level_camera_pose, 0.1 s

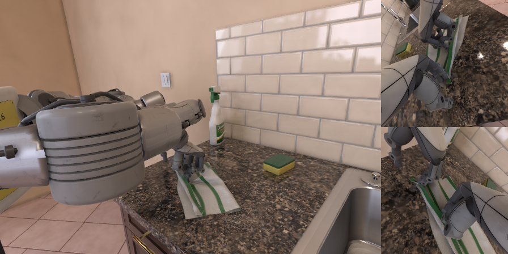R -35 358 625, -11 99 -10, 69 15 71, 0, tips 23 48 86, 19 52 135, 6 47 81, -11 43 72. L -96 352 750, -13 99 9, -82 -16 55, 50, tips 13 -18 134, 25 -85 135, 6 -85 135, -11 -84 131. Camera 1284, -2 28 96, 100 7 0
R491590406489599490569515571000t500500500i500500500m500500500r500500500 L476588437487599509418484555050t500500500i500500500m500500500r500500500

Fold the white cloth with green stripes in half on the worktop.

R492590403489599490569515571000i500499499r500499500 L476589438486599510418483555050i500500501m499502501
